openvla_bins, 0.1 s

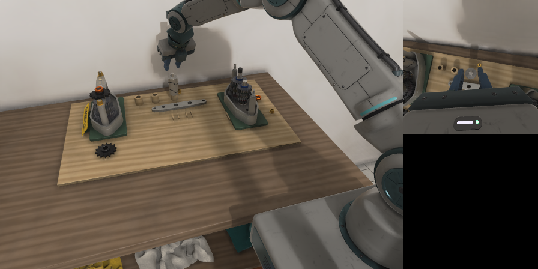R -102 -240 1008, -23 38 89, 88 -31 36, 33. Base. Camera 613, -1 -77 -64

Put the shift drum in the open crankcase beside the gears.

128 128 128 128 128 128 76 128 128 128
